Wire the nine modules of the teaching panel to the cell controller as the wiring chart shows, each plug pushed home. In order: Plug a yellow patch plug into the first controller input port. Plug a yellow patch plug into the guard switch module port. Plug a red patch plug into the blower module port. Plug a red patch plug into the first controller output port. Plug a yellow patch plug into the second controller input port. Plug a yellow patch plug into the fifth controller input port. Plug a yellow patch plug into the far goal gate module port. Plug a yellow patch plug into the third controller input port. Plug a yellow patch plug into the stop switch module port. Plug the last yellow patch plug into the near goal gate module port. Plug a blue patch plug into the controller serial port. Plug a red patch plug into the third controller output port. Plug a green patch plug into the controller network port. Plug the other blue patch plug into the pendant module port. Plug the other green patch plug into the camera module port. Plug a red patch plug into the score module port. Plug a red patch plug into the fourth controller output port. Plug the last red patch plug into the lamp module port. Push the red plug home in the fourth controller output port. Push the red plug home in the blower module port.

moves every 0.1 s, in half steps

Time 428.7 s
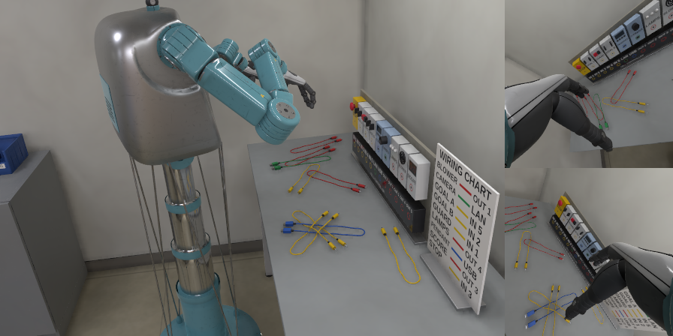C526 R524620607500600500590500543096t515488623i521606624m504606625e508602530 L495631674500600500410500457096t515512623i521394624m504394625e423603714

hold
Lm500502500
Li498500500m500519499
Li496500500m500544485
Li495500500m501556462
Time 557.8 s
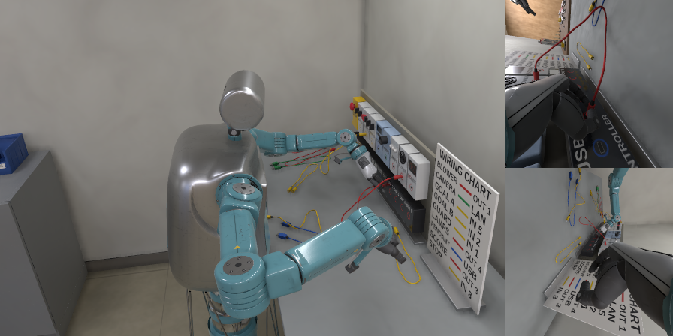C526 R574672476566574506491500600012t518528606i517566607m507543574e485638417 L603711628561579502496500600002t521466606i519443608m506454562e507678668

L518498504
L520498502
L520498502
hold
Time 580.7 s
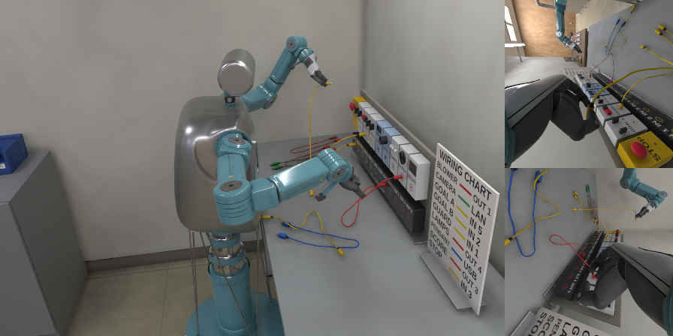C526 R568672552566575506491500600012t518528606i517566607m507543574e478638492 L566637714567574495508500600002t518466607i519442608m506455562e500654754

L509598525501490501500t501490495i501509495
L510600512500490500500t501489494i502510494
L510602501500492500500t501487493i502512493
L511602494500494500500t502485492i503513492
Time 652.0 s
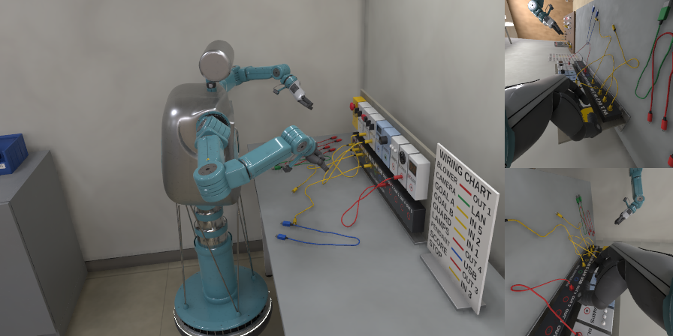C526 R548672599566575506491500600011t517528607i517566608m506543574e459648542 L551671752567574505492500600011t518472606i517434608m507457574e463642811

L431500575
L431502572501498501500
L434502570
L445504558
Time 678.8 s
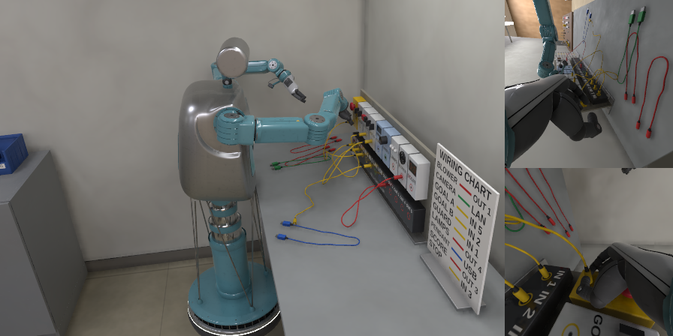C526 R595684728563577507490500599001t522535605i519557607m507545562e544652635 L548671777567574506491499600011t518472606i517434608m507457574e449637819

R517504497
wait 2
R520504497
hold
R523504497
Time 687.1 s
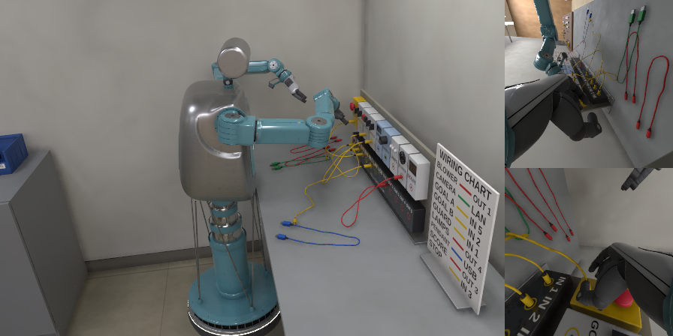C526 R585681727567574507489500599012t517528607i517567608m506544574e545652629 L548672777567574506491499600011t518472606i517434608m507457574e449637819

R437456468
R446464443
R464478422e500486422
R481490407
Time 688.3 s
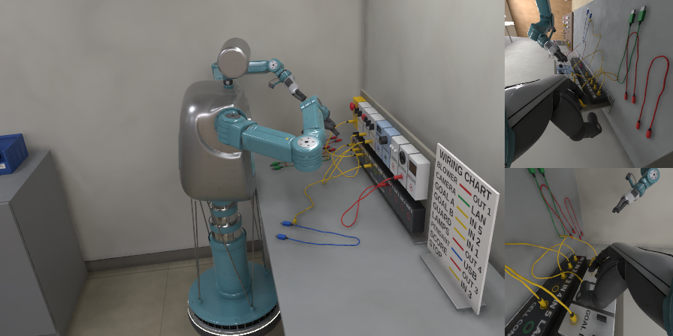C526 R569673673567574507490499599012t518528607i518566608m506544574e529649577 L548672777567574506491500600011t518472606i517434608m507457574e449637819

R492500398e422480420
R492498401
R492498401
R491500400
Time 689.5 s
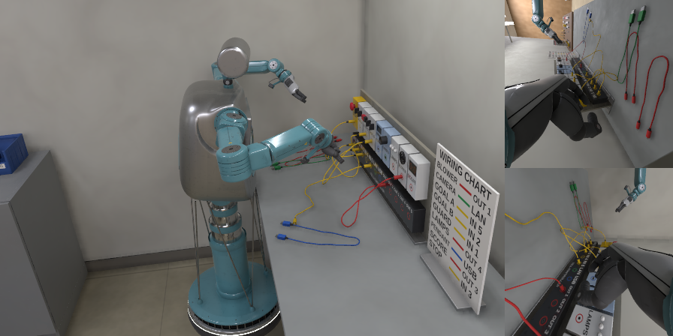C526 R563672611566574507491500600012t518528607i518566608m506544574e474638548 L548671777567574506491499600011t518472606i517434608m507457574e449637819

R498500470
R500500489
hold
hold
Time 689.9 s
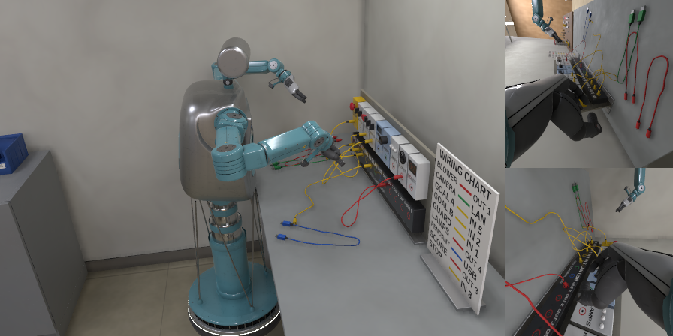C526 R562672607566575506491500600012t518528607i518566608m506544574e472637548 L548672777567574506491499600011t518472606i517434608m507457574e449637819

hold
B500494500
B500483500
R500502497501500499500 B500472500
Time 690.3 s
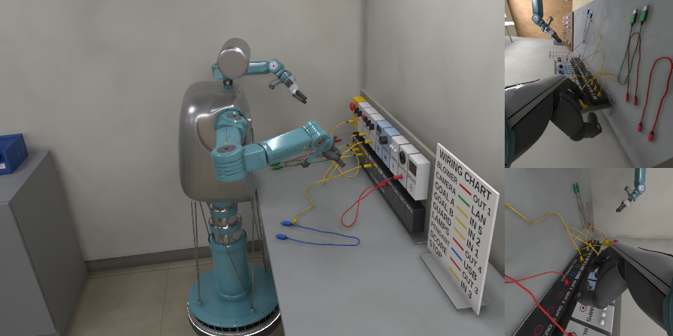C526 R563672603566574506491500600012t518528607i518566608m506544574e472637545 L549672773567574506491500600011t518472606i517434608m507457574e449637815

B500461500
B501452500
B501445500
B500440500
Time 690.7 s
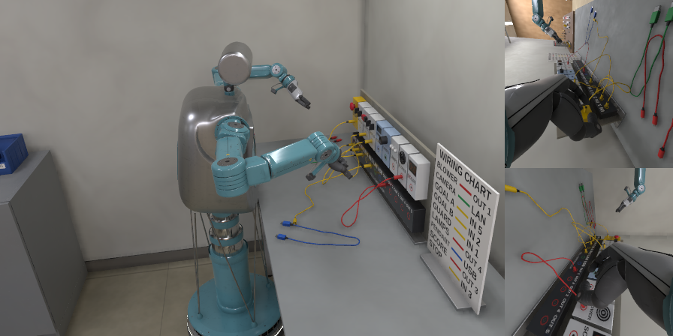C526 R565672580567574506491500600012t518528607i518566608m506544574e474637525 L551672751567574506491500600011t518472606i517434608m507457574e451637795

B500437500
B501436500
B501437500
B501441500
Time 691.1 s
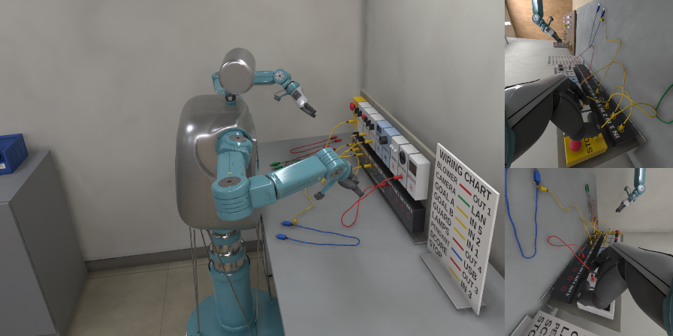C526 R568672552567574507491499600012t518528607i518566608m506544574e476637497 L554672722567574506491499600011t518472606i517434608m507457574e454637767

B500447500
B500455500
B500464500
B500474500
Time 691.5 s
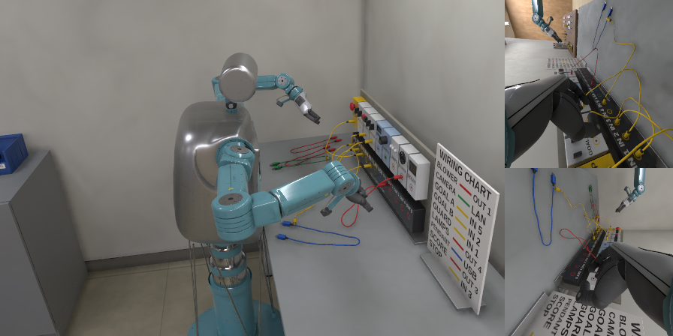C526 R569672533567574507491499600012t518528607i518566608m506544574e478637476 L555671703567574506491499600011t518472606i517434608m507457574e456637746

B500485500
hold
hold
L496506490499508499500 B500500500
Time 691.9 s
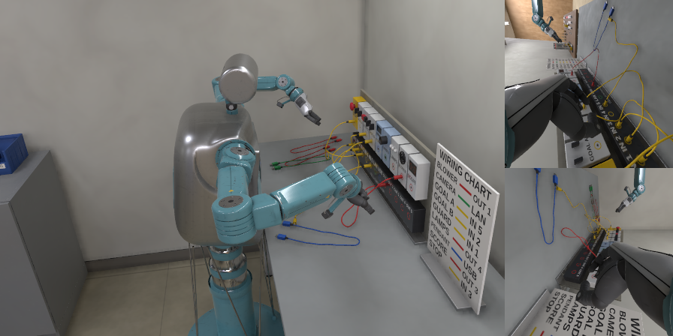C526 R569672531567574507491500600012t518528607i518566608m506544574e479637472 L555672702567574506492500600011t518472606i517434608m507457574e456637743

L489510471499516499500
L483514451500524500500
L479520441500530500500
L479524435500534500500
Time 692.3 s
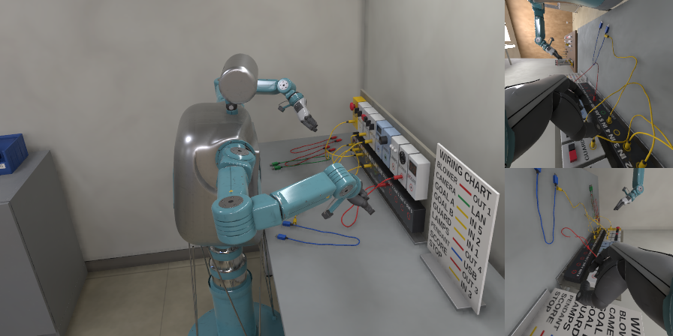C526 R569672531567574507491500600012t518528607i518566608m506544574e479637472 L551675690567574493511500599011t518472606i517434608m507457574e458638743

L476526430499536501500
L474526428499538501500
L474524428500538500500
L476524430500538500500
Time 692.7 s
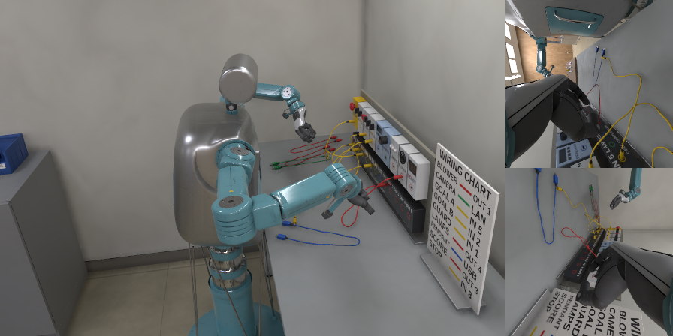C526 R569672531567574506491500600012t518528607i518566608m506544574e479637472 L546681674562574475538500593011t518472606i517434608m507457574e465640743

L476524430500538500500
L477524428500538500500
L476524430500538500500
L474524428500538500500
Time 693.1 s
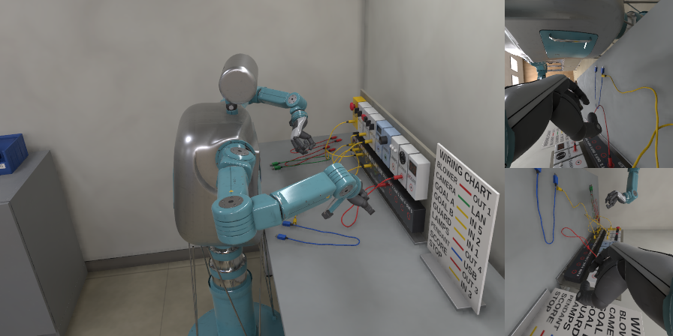C526 R569672531567574506491500600012t518528607i518566608m506544574e479637472 L540686658553574458562500578011t518472606i517434608m507457574e478645742

L474524428500536500500
L476524430500536500500e573522478
L476524430500538500500
L476524430500538500500
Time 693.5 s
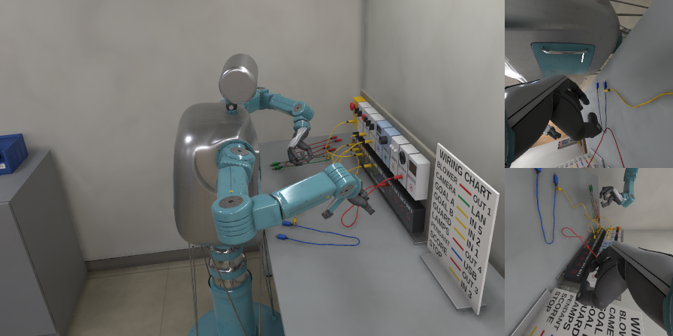C526 R569672531567574506491500600012t518528607i518566608m506544574e479637472 L534691642539574445582500558011t518472606i517434608m507457574e493650738

L474526428500536500500
L476524430500536500500
L477524428500538500500
L477524428500538500500e578524439
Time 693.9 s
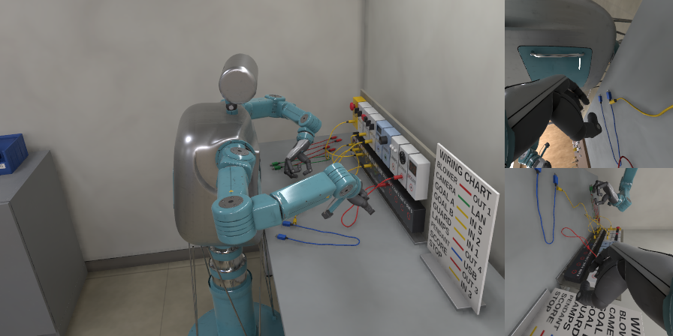C526 R569672531567574506491500600012t518528607i518566608m506544574e479637472 L528697626522574437594500533011t518472606i517434608m507457574e510658728

L474524428500536500500e573520432
L474524428500536500500e568522426
L474528431500536500500
L479542435500534500500
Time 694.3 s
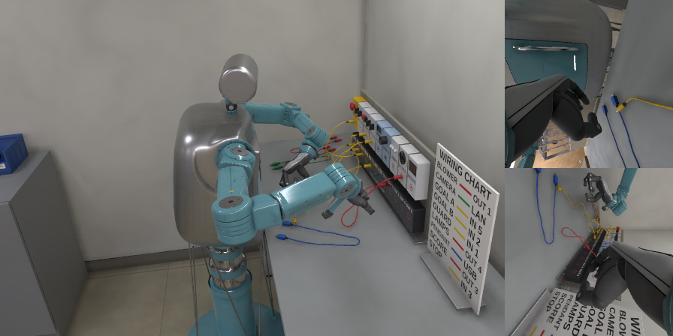C526 R569672531567574506491500600012t518528607i518566608m506544574e479637472 L522703611504574433600500506011t518472606i517434608m507457574e524663712

L482558444500530500500
L488562464500518500500
L493554485500508500500
L498532496
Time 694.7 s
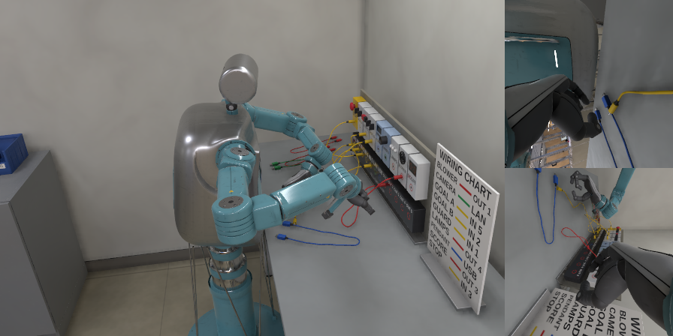C526 R569672531567574506491500600012t518528607i518566608m506544574e479637472 L519715605496574433600500494011t518472606i517434608m507457574e528671700

L499512499
Le503492500
L500500500
hold
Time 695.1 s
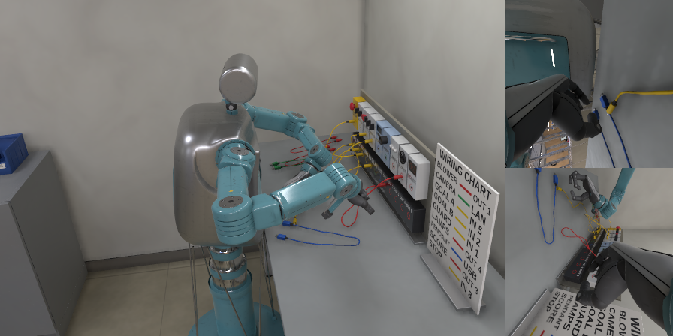C526 R569672531567574507491500600012t518528607i518566608m506544574e479637472 L519715604496574433600500494011t518472606i517434608m507457574e528670700

hold
hold
L503518497501508499500
L504534496501512499500
L506542494500510500500
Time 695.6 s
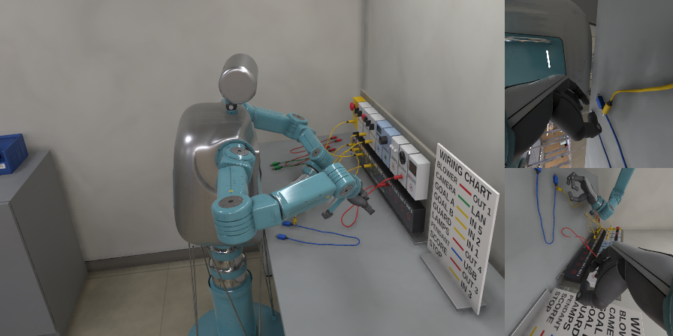C526 R569672531567574506491500600012t518528607i518566608m506544574e479637472 L519719604493574433599500490011t518472606i517434608m507457574e529672697

L504542498500508500500
L501538499
L500530500
L500520500
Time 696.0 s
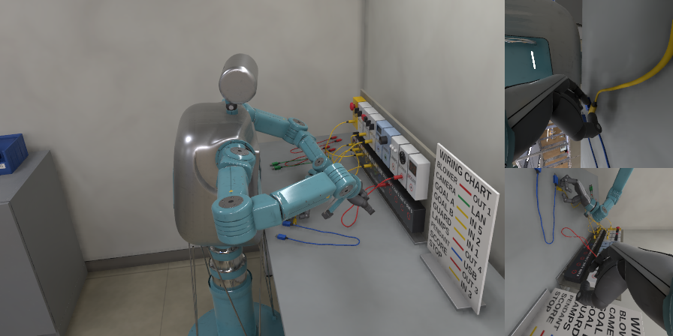C526 R569672531567574507491500600012t518528607i518566608m506544574e479637472 L520727603491574434599500486011t518472606i517434608m507457574e528676695

L500510500
hold
hold
Lt500498500i500503500
Lt500495500i501505500
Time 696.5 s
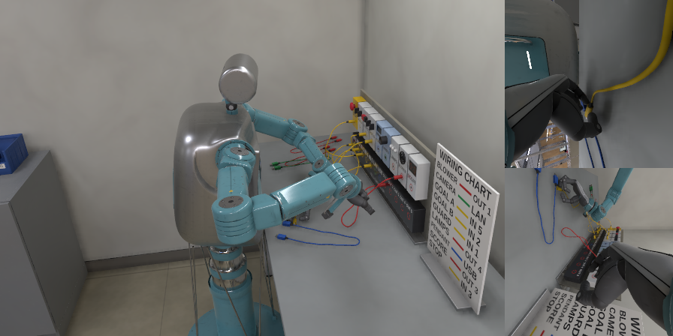C526 R569672531567574507491500600012t518528607i518566608m506544574e479637472 L520728603491574434599500486011t518472606i517435608m507457574e528677694

Li501505500
Li501505500
Lt500498500i500505500
Li500505500
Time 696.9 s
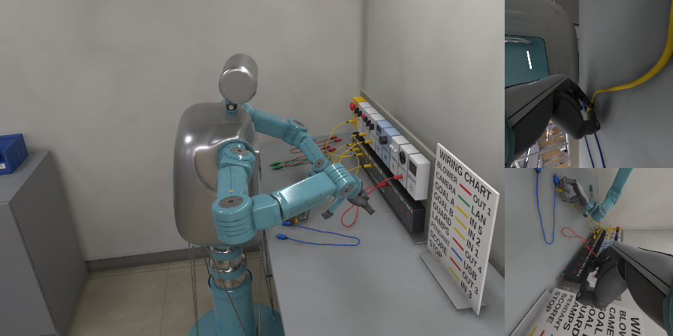C526 R569672531567574507491500600012t518528607i518566608m506544574e479637472 L520728603491574434599500486003t518467606i518441608m507457574e528677695

Lt500498500i500505500
Lt501497498i501505497m500500499
Lt501491495i502509494m500500497
Lt502487492i503512491
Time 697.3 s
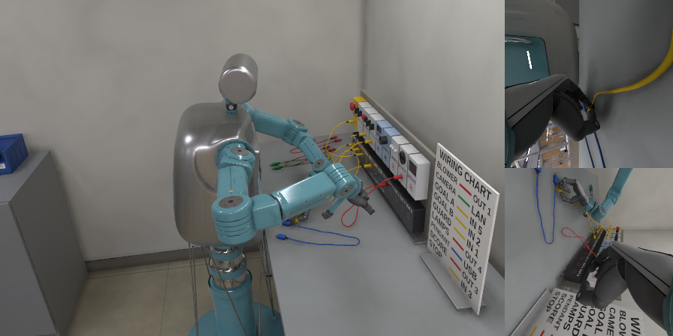C526 R569672531567574507491500600012t518528607i518566608m506544574e479637472 L520728603491574434599500486002t518467607i519444608m507457573e528677695

Lm500500497
Lt501484491i503515491m500500497
L500502500t501484491m500500497
Lm500500497
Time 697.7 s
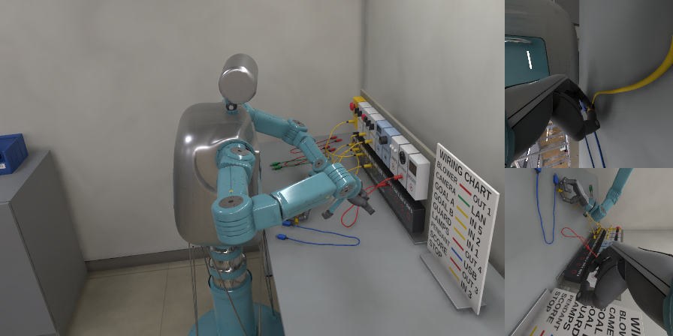C526 R569672531567574507491500600012t518528607i518566608m506544574e479637472 L520728603491574434599500486002t518467607i519444608m507457569e528677694

Lt502483490m500500497
Li503516490m500500497
Lm500500497
Lm500500497
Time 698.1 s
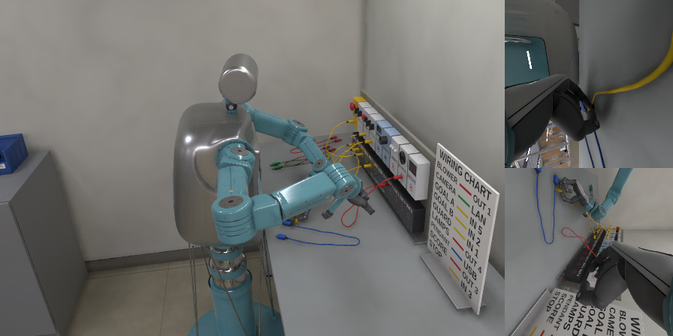C526 R569672531567574507491500600012t518528607i518566608m506544574e479637472 L520728603491574434599500486001t518466607i518444608m507457566e528677694

hold
hold
Lm500499499
L500504500
hold
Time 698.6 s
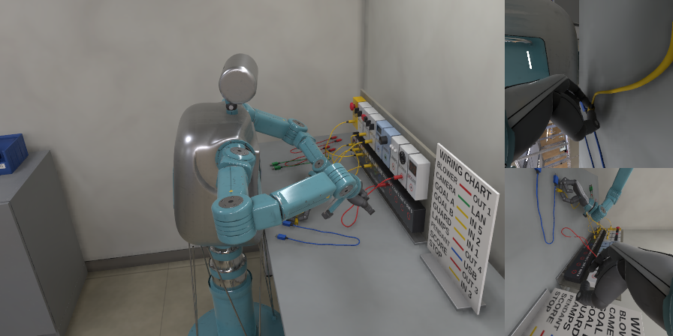C526 R569672531567574507491500600012t518528607i518566608m506544574e479637472 L520728603491574434599500486002t518466607i518444608m507456563e528677694

hold
Lt501491495i502508495
Lt500500499i500501500
Lt500501500i500499500
L500506500t500502500i499498500
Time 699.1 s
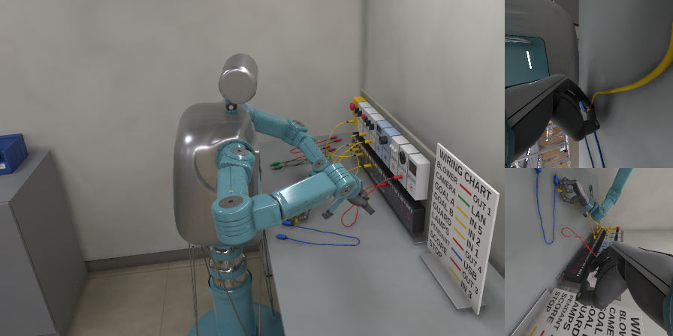C526 R569672531567574507491500600012t518528607i518566608m506544574e479637472 L520728604491574434599500486003t517467606i519443609m507456563e528677694

L501506499t500503501i499497500
Lt500504501i499497500
L499504499i500497500
L499504499t500497500i500503500m499501511
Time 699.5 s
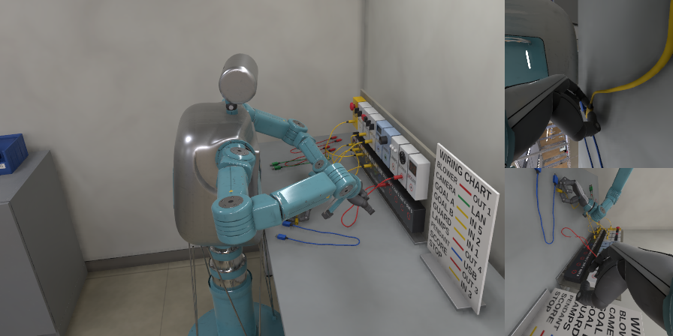C526 R569672531567574507491500600012t518528607i518566608m506544574e479637472 L520729603491574434599500486007t517470607i518441608m507456563e528677694

Lt501495499i501505500
hold
Lt501500500i500501500
Lt501494497i501505497m500499500
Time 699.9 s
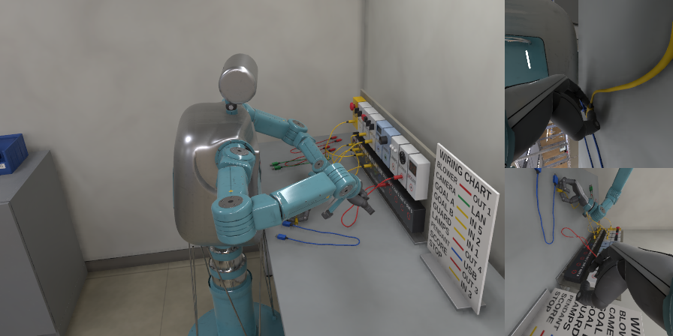C526 R569672531567574507491500600012t518528607i518566608m506544574e479637472 L520729603491574434599500486003t517467607i519443608m506457574e528677694

Lt501488494i502510494m500500497
Lt502484491i503514491
Lm500500497
Lt502484491i503515491m500500497
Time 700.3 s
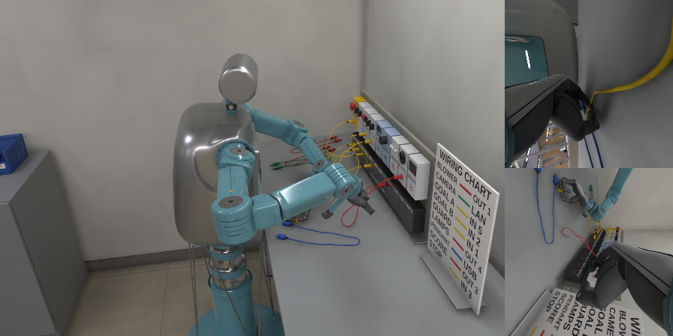C526 R569672531567574507491500600012t518528607i518566608m506544574e479637472 L520729603491574434599500486002t517466606i519443607m506457571e528677694

Lm500500497
Lm500500497
hold
Lm500500497
hold
Lm500500497
hold
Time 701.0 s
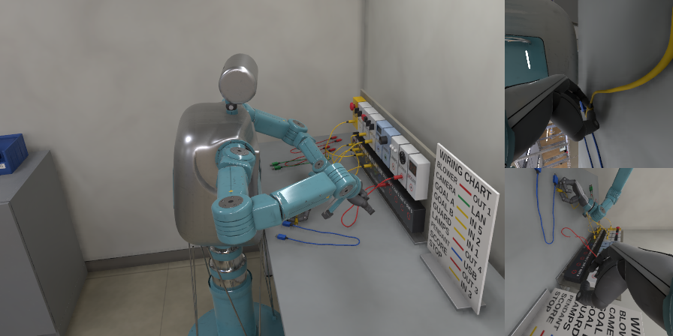C526 R569672531567574507491500600012t518528607i518566608m506544574e479637472 L520729603491574434599500486002t517466607i518443608m506457565e528677694

L500490500
L500472500m500499499e510482504
L500446500t502485492i503514492e514470508
L503426503500498500500t501489494i502510494m500499499e512464514
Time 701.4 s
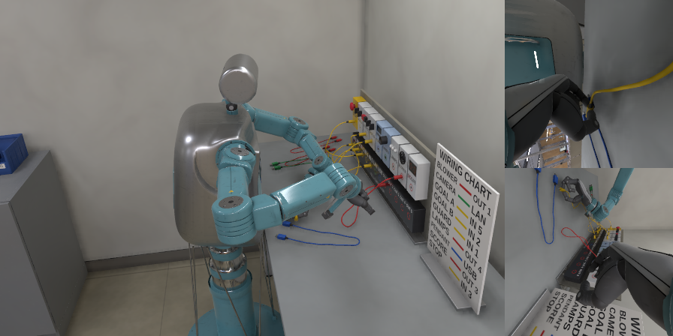C526 R569672531567574507491500600012t518528607i518566608m506544574e479637472 L520723603491574434599500486002t517466607i518443608m506456563e529674695

L506410508500490500500t501493496i502508496m500499499e506458525
L507404515500482500500e501454537
L509412522499474501500t501492495e491456550
L513420527499468501500t501490494i501510494e483458556
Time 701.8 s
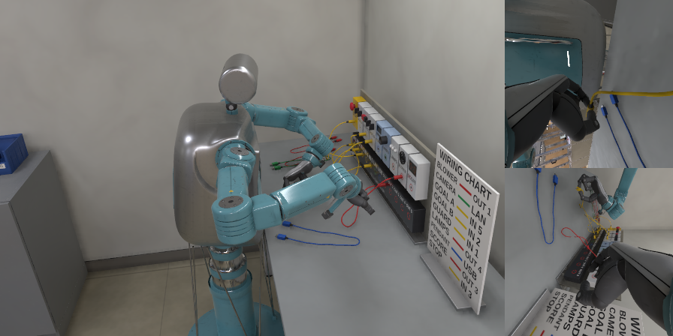C526 R569672531567574507491499600012t518528607i518566608m506544574e479637472 L522703606500575433600499499003t518467607i520443608m506455562e529664703

L515428531499466501500t501488493i501511493e476460557
L515432531499464501500t501489494i501510494
L515434531499464501500t501492496i502508496
L516436532500464500500
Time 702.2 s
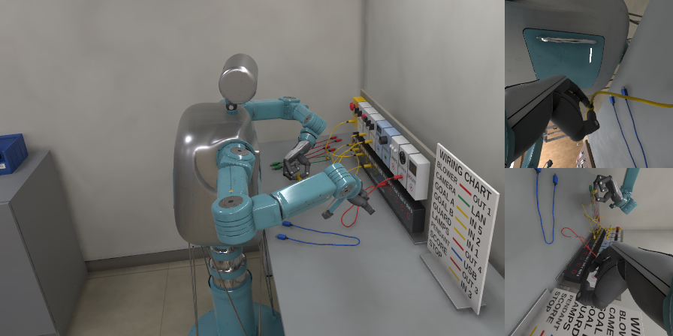C526 R569672531567574507491499600012t518528607i518566608m506544574e479637472 L526688613517574435597500525003t518467607i518443608m506455562e524656715

L518440536500466500500
L521444539500466500500
L522452543500464500500e454462545
L524458548500464500500e447464547
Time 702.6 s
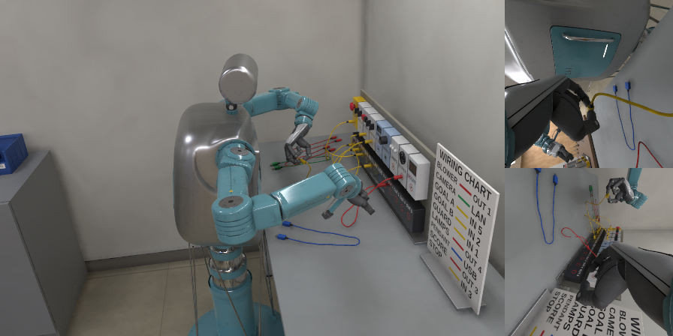C526 R569672531567574507491499600012t518528607i518566608m506544574e479637472 L531676622534575443587499550003t518467607i520443608m506455562e515647725

L525462552499464501500e443472542
L527466556499464501500
L531472560500464500500
L534478563500464500500
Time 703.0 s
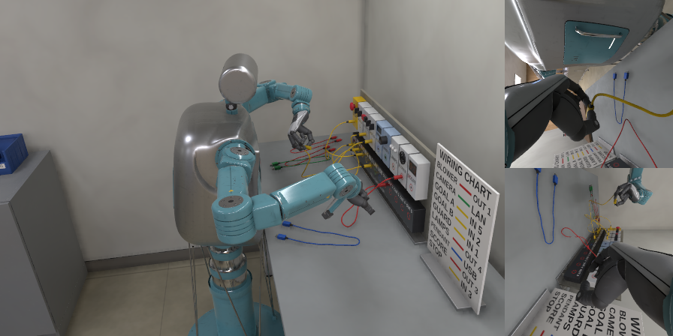C526 R569672531567574507491499600012t518528607i518566608m506544574e479637472 L537669634548574453570500571003t518467607i520443608m506455562e502642734

L533484567500466500500
L534488571501466499500
L537492574501464499500
L540496577500464500500
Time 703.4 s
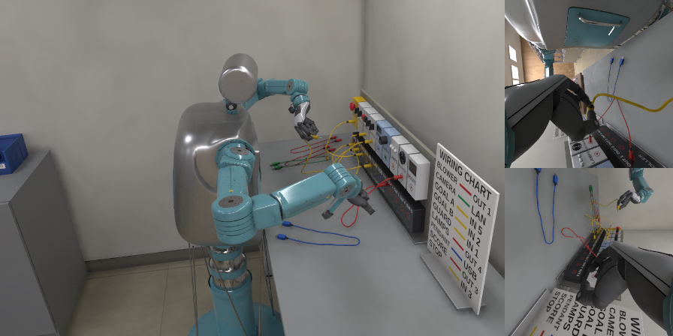C526 R569672531567574507491499600012t518528607i518566608m506544574e479637472 L545666650559574467549500587003t518467607i520443608m506455562e489641740

L542500581500464500500
L542502584500464500500
L543504585500464500500
L543506588500464500500
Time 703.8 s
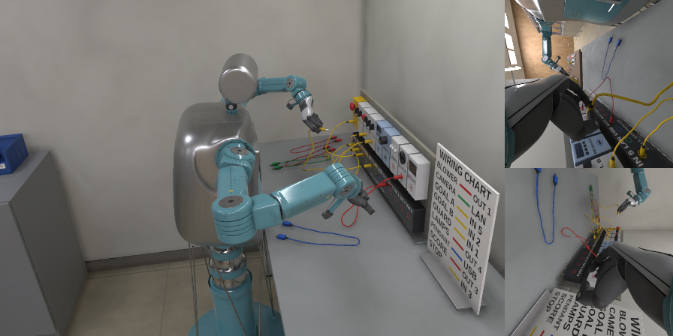C526 R569672531567574507491499600012t518528607i518566608m506544574e479637472 L555666668565574483524500597003t518467607i520443608m506455562e477640742

L545510589500466500500
L545516589500468500500
L545524589503472500500
L545530587503478500500t501491495i501509494
